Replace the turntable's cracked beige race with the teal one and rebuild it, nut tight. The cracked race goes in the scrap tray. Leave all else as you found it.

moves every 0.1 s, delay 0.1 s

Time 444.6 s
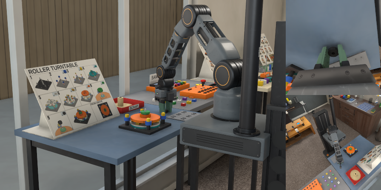C512 R526622712500600500585500552027e554507667

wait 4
R500491500
R500479500
R499463498500496500500
R497453495499491500500
R494455487499478500500
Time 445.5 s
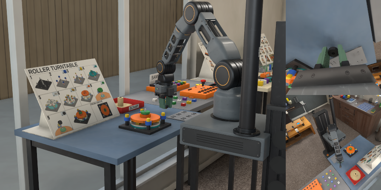C512 R526611712500600500583500555027e558500660

R491466479500464500500
R488481474500455500500
R487491472499451500500
R488497472499450500500
R488499471500450500500
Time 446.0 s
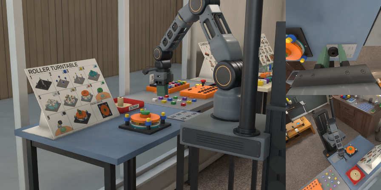C512 R520598700500600500526500596027e559493649

R488500471500451500500
R487500471499451500500
R488500472499450500500
R488500471499450501500
R488500471500450501500
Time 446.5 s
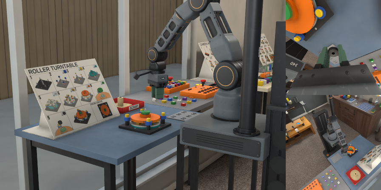C512 R514598685501600500440500580027e558490642

R488500471500450500500
R487499472500450500500
R487500472499450500500
R488500472499451500500
R488500471499451500500
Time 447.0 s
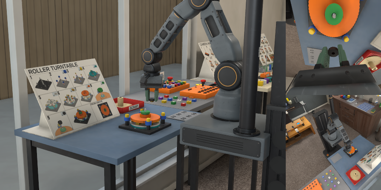C512 R507598669501600501400501502027e556489635

R488500471499450500500
R488501472499452501500
R490504478499460501500
R493505484500471500500
R496504491500484500500
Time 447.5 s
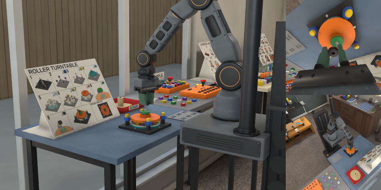C512 R501599656500600500430500428027e554489631

hold
hold
hold
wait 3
R500501500
R500503500
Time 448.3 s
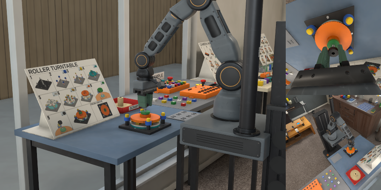C512 R501600654500600500437500423027e554489631

R500506500
R501508500
R501508500
R500506500
hold
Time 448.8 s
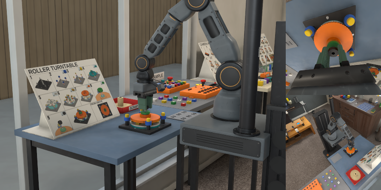C512 R501603654500600501437500423027e552490632

R501502500
hold
hold
R500502500500524500500
R500502500500549500500
R500502500500561500500
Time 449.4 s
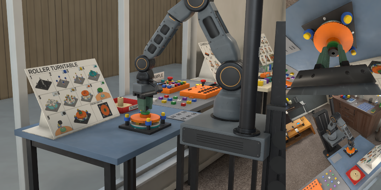C512 R501603655500600500415500447027e552490632

R500502500500562500500
R500502500500562500500
R500502500500561499500
R500502500500561499500
R499502500500562500500
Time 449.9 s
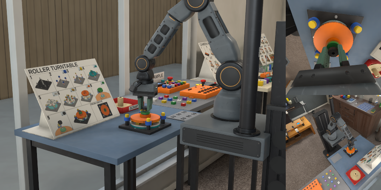C512 R501603655500600500415500552027e552490632

R499502500500562499500
R499502500500562499500
R499502500500562500500
R499502500500562500500
R499502500500562500500
